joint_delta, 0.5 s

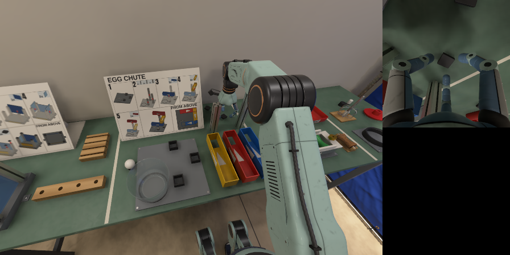R joints 9 39 62 0 67 59, 602 -110 32, 0 -4 -100, 38 -92 4, 55, tips 0 -36 146, 31 18 147, -30 18 146. Torso joints 145. Base. Head -12 48. Camera 61 194 574, 65 -14 -74, -21 -98 0

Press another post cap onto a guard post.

R500507507500486500501t500499500i500499500m500500500 B500500500 E501500
